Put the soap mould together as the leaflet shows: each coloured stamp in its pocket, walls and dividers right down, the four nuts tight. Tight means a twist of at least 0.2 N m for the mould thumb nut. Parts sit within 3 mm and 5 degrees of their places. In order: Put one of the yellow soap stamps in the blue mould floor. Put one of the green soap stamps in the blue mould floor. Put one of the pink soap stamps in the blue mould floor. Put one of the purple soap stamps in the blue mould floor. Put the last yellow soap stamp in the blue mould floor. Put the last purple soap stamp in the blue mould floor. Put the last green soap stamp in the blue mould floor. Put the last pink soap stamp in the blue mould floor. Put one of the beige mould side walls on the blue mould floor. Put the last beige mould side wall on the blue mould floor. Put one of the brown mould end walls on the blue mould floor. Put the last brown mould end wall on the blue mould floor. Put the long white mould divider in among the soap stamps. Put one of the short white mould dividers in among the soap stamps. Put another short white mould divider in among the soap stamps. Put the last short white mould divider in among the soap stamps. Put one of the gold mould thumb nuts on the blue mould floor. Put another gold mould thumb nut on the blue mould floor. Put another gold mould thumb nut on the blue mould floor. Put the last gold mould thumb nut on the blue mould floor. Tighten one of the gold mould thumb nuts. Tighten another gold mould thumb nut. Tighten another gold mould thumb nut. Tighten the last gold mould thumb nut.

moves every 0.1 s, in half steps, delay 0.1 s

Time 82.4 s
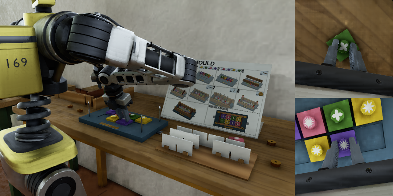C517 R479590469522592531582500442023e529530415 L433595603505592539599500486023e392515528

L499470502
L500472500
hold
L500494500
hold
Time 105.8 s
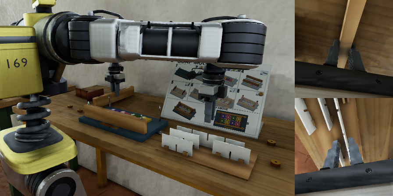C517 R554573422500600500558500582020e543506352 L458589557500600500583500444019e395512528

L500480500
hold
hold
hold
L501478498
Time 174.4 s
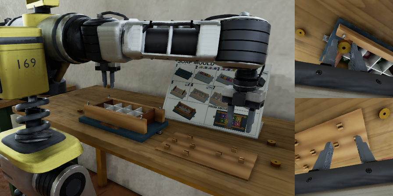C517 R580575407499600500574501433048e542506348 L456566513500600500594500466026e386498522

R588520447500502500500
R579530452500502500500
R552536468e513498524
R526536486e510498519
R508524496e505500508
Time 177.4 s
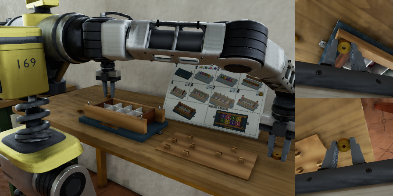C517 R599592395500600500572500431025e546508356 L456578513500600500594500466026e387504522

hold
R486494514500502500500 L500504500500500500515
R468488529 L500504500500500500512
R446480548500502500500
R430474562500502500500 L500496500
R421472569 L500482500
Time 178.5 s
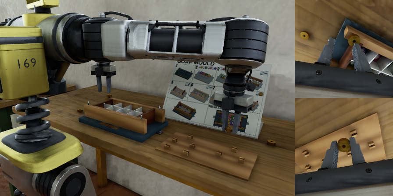C517 R570581422501600500569499428025e546506356 L449572513500600500593500462038e381501522

R419472575501502503500 L442502500500508500500
R417470574501504503500 L460504500499506502500
R417470574500504500500 L468504499499504502500
R417470574 L466504500500504500500
R417470574500502500500 L451508501500508500500
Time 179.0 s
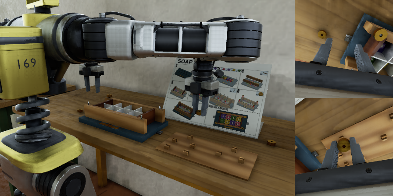C517 R548573442501600500567499426025e550506369 L436572513500600500590500457048e366501519

R418470572501504503500e499432589 L434518501500510500500
R418472572502504501500e492424597 L430536500500510500500
R419470575 L436548500500508500500
R418480572499502502500 L461548501499506502500
R427488567499502502500 L484540498
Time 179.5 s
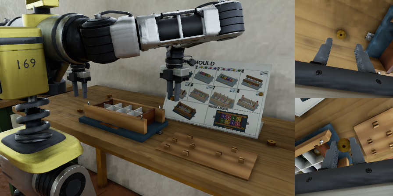C517 R524565464500600500565500424025e549494398 L419581514500600500586500449048e350505513

R446502548 L497522501
R466514530502502501500
R486512514 L500500500
hold
R500500500
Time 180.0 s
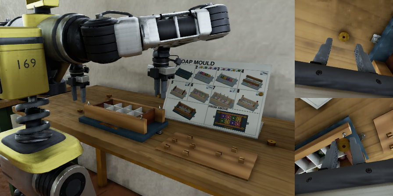C517 R516567472500600500564500423025e546495408 L419584514500600500586500449048e351506513

hold
R500502500 L500502500
R501514498 L500516500500502500500
R501528498e497504509 L500532500
R501538498499498497500e499512508 L500548500500504500500
R500538500e499514508 L501554498501504498500
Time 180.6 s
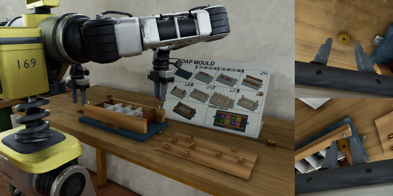C517 R516571471500600500564500423025e546496408 L419589514500600500586500448048e351507514

R498532499 L501546498
R500524500 L500534500
R500520500 L500518500
R501518498 L500506500
R501510498 L500500500500502500500
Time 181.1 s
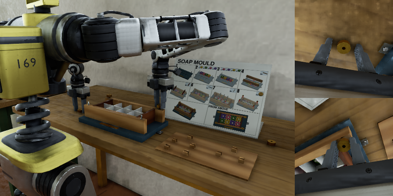C517 R516578471501600500565499424025e546499410 L419598514500600500585500447048e354510515

hold
hold
L500500500500500500460
L500498500500500500460
L500498500500500500460
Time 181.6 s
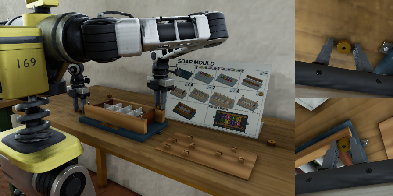C517 R516578471501600500565499424025e546500410 L419598514500600500584500446028e354511515

L500500500500500500490
L500498500500500500490
L500488500500498500490
L502474501
L502470501500500500500
L500472500
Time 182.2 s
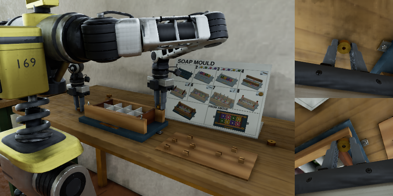C517 R516578471501600500565499424025e546500410 L419594514500600500585500447026e353509514

L498484499
hold
hold
hold
hold
R501506498499500502514 L510486489500498500500
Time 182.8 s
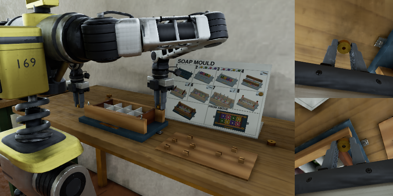C517 R516578471501600500565499424025e546500410 L419592514500600500584500446026e352508514

R501506498499500502513 L520472473500494500500e514484509
R500504500 L532454454500490500500e525480513
R500496500 L538440442499486502500
R500478500 L544432433499484502500
R505464498 L549432431500484500500
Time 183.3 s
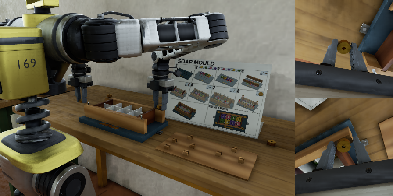C517 R516577471500600500565500424038e546500410 L427579501500600500589500455026e360504517

R528464487501496496500 L547436430498486499500
R557472472504492495500e514480450 L543442435498486499500
R580484461507488494500 L536460449500488500500
R593492455507486494500 L524480464500492500500
R596498452507486492500 L513494483
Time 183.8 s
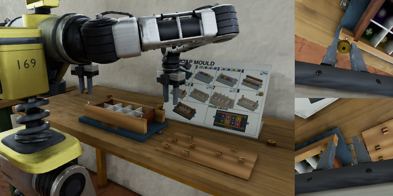C517 R529571465504600503570500428038e549496400 L436567487500600500594500465026e373499521

R598500455507488492500
R596500454507488492500
R598500455507486494510e500504425
R598500453507486494500
R596500454509486493500
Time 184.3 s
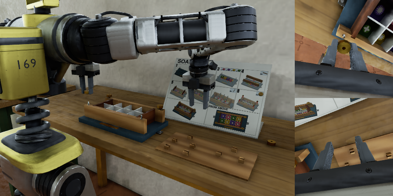C517 R555571452509599511578500437048e551499378 L437566486500600500594500466026e376499521

R596502454509486493500
R598500455508486495500
R596500454508486495500
R596500454508486495500
R596502454509488493500e493502478
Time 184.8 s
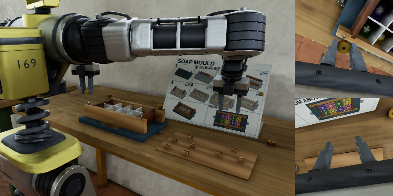C517 R580571439512597520585500448048e549502363 L437566486500600500594500466026e375499521

R596504454509488493500
R595510456508486495500
R591520457508486496500
R580536463508488496500
R564550470506490496500
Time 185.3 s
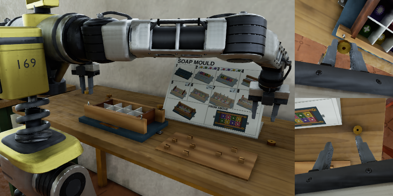C517 R605574427513595530591501458048e548504361 L437566486500600500594500466026e376499521

R538550482504494495500
R515542493
R503524497
R500508500500500500500
hold
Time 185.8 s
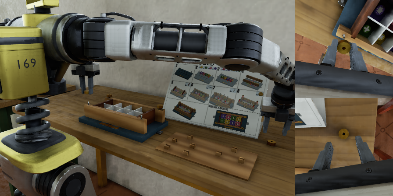C517 R612584424514594533592500462048e549508366 L437566486500600500594500466026e376499521

hold
R502514505 L501514498
R504530512500502500500 L501528498
R506546517 L500538500
R508552520500502500500 L500540500
R507546515 L501534498
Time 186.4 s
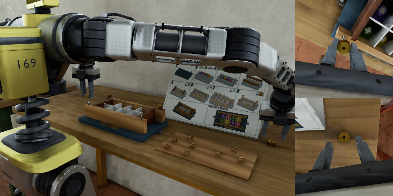C517 R613591426514594532592500461048e550513372 L437572486500600500594500466026e377503522

R506532513 L500524500
R502516505 L500520500
L500526500
L499524502
hold
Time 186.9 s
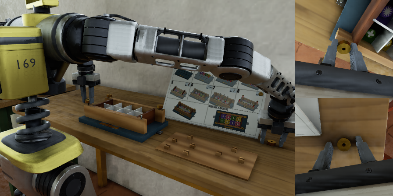C517 R614597428514594532592500460048e550516376 L437578486500600501594500466026e378505522

hold
R500500500500500500460
R502500501500500500460
R500500500500500500464e502494505
Le500492500
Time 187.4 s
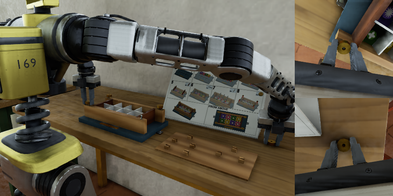C517 R614597428514594532592500460026e550516376 L437579486500600500594500466026e378506522

R500498500
R500488500
R500476500
R500470500
R501472498
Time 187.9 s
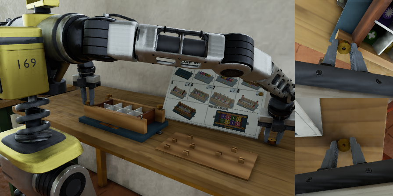C517 R614595429514594532592500460026e551513376 L437579486500600500594500466026e378505522

R501484498
R500494500
hold
hold
R482496502500492500500 L499502497498500499514
R459490506500484500500 L499502497498500499512
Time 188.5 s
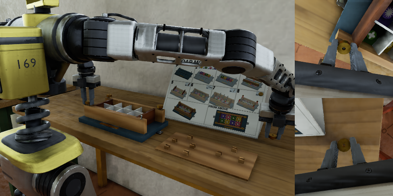C517 R614591428514594532592500460026e551512374 L437579486500600500594500466026e378505522

R433482509500474500500
R412476513500466500500 L500496500
R402474513500460500500 L500480500
R397472513501458503500 L499464504
R393472514501458503500 L486460527500498500500
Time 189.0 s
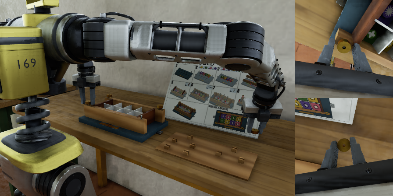C517 R596586431507594535599499484026e548508362 L437577485500600499594500466038e377504522

R393472514500458500500 L473464550500496500500
R393472514500458500500 L465474562
R393472514499458502500 L465486560500496500500
R395472515499458502500 L475494546
R395474513499458502500 L482496532
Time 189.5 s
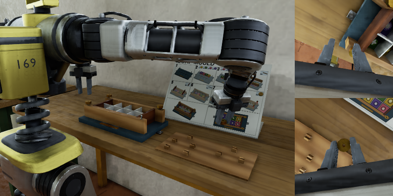C517 R567579435493594534597499523026e545507353 L431569497501600499595499468038e363501518

R393474512499456502500e501492498 L485496531502498501500
R393474512499458502500e502490505 L481496535
R395472513500458500500 L471496549500496500500
R395474513500458500500 L465496562500496500500
R395472513501458503500 L469498555500496500500
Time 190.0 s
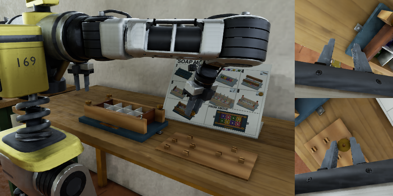C517 R540572439480594529582499558026e545505353 L425568507500600500596499470038e354500515

R394474510499458502500 L479502539
R396474511499458502500e516482549 L491502520e494502493
R396476511499458502500e517476559 L497500508
R400482510500460500500 L499500502502500501500
R407492509500462500500
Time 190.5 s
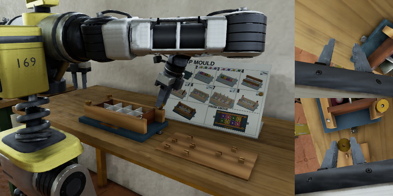C517 R509564443470594518550500587026e550501368 L421568516500600500596499472038e349502512

R433504508501472503500
R460514505501484503500
R483512500
R496506501500498500500
hold
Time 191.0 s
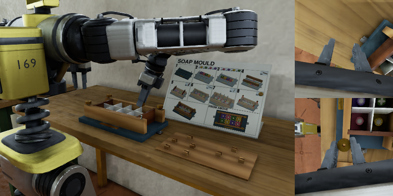C517 R496566444467593512534500594026e551501377 L421568516500600500596500472038e349502512

hold
R500512500
R500528500
R502538501
R502538501
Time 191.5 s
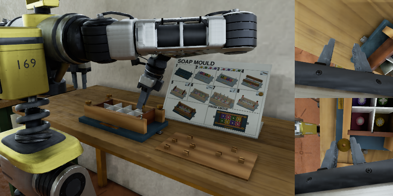C517 R496569444467594512534500594026e551502377 L421568516500600500596500472038e349502512

R501532498
R500524500
R500518500
R500518500
hold
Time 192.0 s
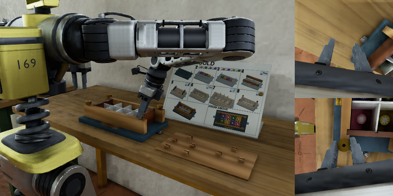C517 R496576444467594512534500594026e551505379 L421568516500600500596500472038e349502512

hold
hold
R501504498500500500514 L504500495500480500500
R500504500500500500512 L507498488500458500500
R500502500e502496507 L511496481500436500500e511492506
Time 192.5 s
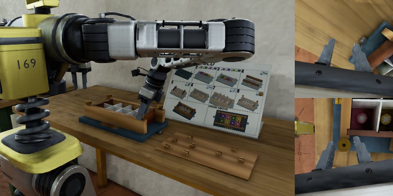C517 R496578444467594512534500594038e551506379 L421568515500600500599500486038e350502513

R500496500e502490505 L515496476500416500500e516490508
R500478500 L517496472500404500500e520494509
R500462500498494499500 L515496469498400499500e516498508
R499462497498464493500 L515494469500398500500e518498509
R499474496498430487500 L517496470500398500500e522494510
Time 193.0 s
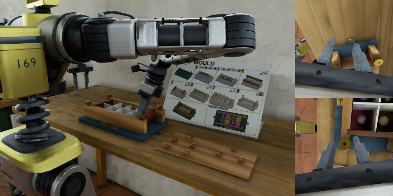C517 R496572444468594508524500597038e551502380 L425567508500600500576500565038e354500515

R500484494499410485500 L517498472500398500500
R504488495502404484500 L517496472500398500504
R503492497503410486500 L515496469500398500500
R503494499505424487504 L517496470498400499500
R503496499505444491500e495488526 L517498470498400499500e524492509
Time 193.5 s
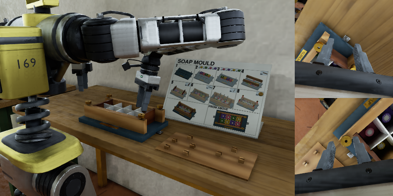C517 R497569443481598489453500588038e551499392 L429566501500600500502500600042e359500517

R501498498504460495500 L517498470500398500500
R500498500504464495500 L517498470502398501500
R502496501506456496500 L515498471500398500500
R501494503510436495500 L515498471500398500500
R501494503513416494500e496488511 L517500470500398500500e531496509
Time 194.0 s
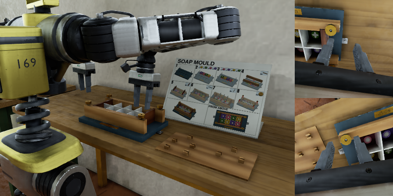C517 R497568443491599489420500560042e550497397 L433566493500600500422500562042e367499519

R501496504515408493500 L517502470500402500500e533494508
R501496504516410497500 L514502473500408500500e530496507
R499498504513428500500 L511506481500428500500
R499500502508450501500 L509508486500452500500
R499502502504474499500 L505506493500476500500
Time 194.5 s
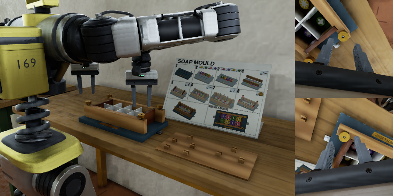C517 R497567444500600499400500490042e549496398 L437567486500600500401500489042e375499521

hold
hold
R498516499500500500500 L500506500500488500500
R500534500500498500500 L500512500500474500500
R500542500 L500518500500460500500
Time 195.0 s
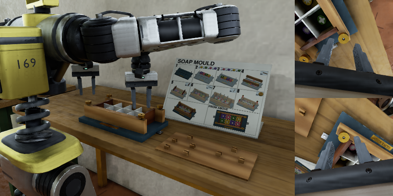C517 R497569444500600500402500482042e550497397 L437568486500600500403500477042e376500521

R500542500500498500500 L500522500500450500500
R500536500 L500522500500452500500
R500530500 L500520500500462500500
R500516500 L500522500500472500500e499508502
Re500500500 L500524500500478500500e503508503
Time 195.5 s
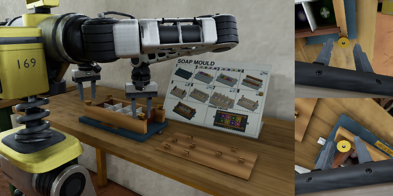C517 R497579444500600500402500481042e550502400 L437573486500600500419500442042e377503522

L502526501e503512503
L500526500e502512501
L500520500500500500500
R500500500500500500460 L500506500501500498460
R500500500500500500460 L500500500501500498460
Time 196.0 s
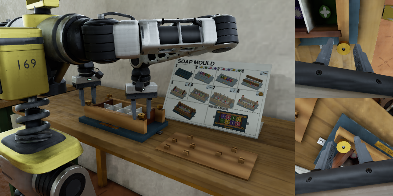C517 R497579444500600500402500481039e550502400 L437579486500600500423500436039e378506522

R500500500500500500475 L500500500500500500474
hold
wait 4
R500500500500542500500 L500500500500546500500
R500500500500584500500 L500500500500592500500
R500500500500602500500e501506496 L500498500500612500500e503488503
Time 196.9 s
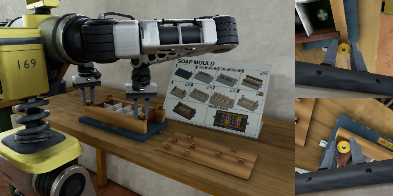C517 R497579444500600500400500501025e550503399 L437579486500600500411500454025e378506522

R500500500500602500500 L500498500500612500500
R500500500500604500500 L500498500500612500500e506482500
R500500500500604500500 L500498500500612500500
R500500500500604500500 L500498500500614500500
R500500500500602500500 L500498500500614500500e502486501
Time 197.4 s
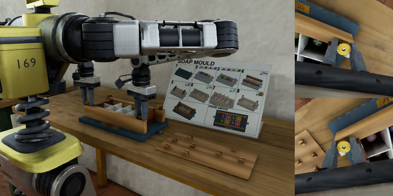C517 R497579444500600500442500582025e550505399 L437579486500600500415500552025e379503522

R500500500500602500500e501504498 L500498500500612500500
R500500500500604500500 L502498501500612500500
R500500500500604500500 L502498501500612500500
R500500500500604500500 L503498499500614500500e506488500
R500500500500602500500 L503498499501614498500
